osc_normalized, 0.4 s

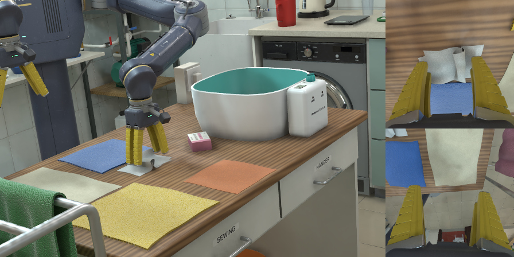R 592 -140 237, 0 0 -100, 37 -93 0, 110. L 650 179 22, 0 0 -100, 53 -85 0, 89. Camera 2342 -215 634, -91 29 -30, 33 94 -10

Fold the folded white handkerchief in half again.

[0.000, 0.000, 0.000, 0.000, 0.000, 0.000, -1.00, -0.006, 0.013, -0.019, 0.000, 0.000, 0.000, -0.61]
